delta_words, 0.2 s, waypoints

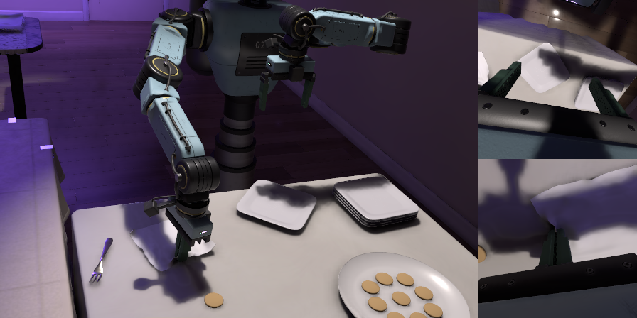R -46 723 834, -10 99 1, -57 -7 82, 2. L 170 492 1177, 0 100 0, 93 0 36, 110. Camera 737, 5 49 87, 99 -11 0

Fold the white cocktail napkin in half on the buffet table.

R left 1 down 2 away 1 tipaway 0 close 2 L right 0
